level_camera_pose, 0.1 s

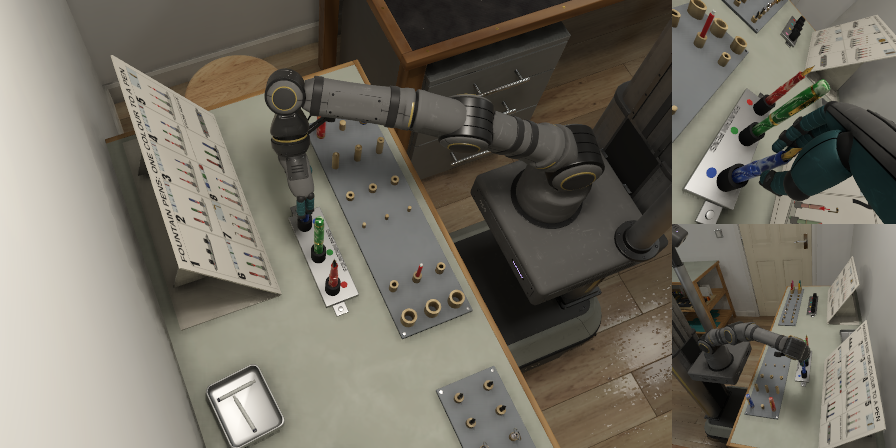R -21 1184 608, 0 100 0, 17 0 -99, 21, tips 12 23 104, 18 57 106, 3 56 105. Base. Camera 2148, 3 90 43, 100 -3 0
R495796402500600500517500401021t500500500i500500500m500500500 B500500500

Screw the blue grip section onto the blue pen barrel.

R495796402500600500520500402021i500501500
